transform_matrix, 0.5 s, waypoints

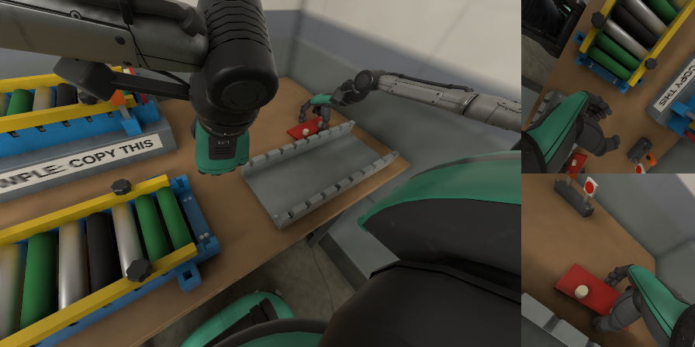R 500 -517 864, 1 0 -100, 99 12 1, 71, tips 15 4 125, 24 90 126, 6 90 125, -10 40 66, -21 39 60. L 410 -116 1017, 87 -20 -45, 41 -20 89, 42, tips 15 -18 124, 21 -75 125, 4 -75 125, -13 -76 122, -28 -78 109. Base. Head -32 42. Camera 144 -44 1246, 50 -39 -77, -52 -85 9
right matrix: -0.120 0.993 0.006 0.500 0.993 0.120 0.000 -0.517 0.000 0.006 -1.000 0.864; gripper: 0.071; thumb: 0.015 0.004 0.125; index: 0.024 0.090 0.126; middle: 0.006 0.090 0.125; ring: -0.010 0.040 0.066; little: -0.021 0.039 0.060
left matrix: 0.270 0.411 0.871 0.410 0.958 -0.205 -0.201 -0.116 0.096 0.888 -0.449 1.017; gripper: 0.042; thumb: 0.015 -0.018 0.124; index: 0.021 -0.075 0.125; middle: 0.004 -0.075 0.125; ring: -0.013 -0.076 0.122; little: -0.028 -0.078 0.109
base: 0.000 0.000 0.000
head: -0.559 0.733

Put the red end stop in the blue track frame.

right matrix: -0.120 0.993 -0.002 0.500 0.993 0.120 0.002 -0.517 0.002 -0.002 -1.000 0.863; gripper: 0.062; thumb: 0.015 0.007 0.125; index: 0.024 0.084 0.126; middle: 0.007 0.083 0.125; little: -0.022 0.039 0.058
left matrix: 0.264 0.412 0.872 0.410 0.960 -0.200 -0.196 -0.116 0.093 0.889 -0.448 1.018
head: -0.547 0.734
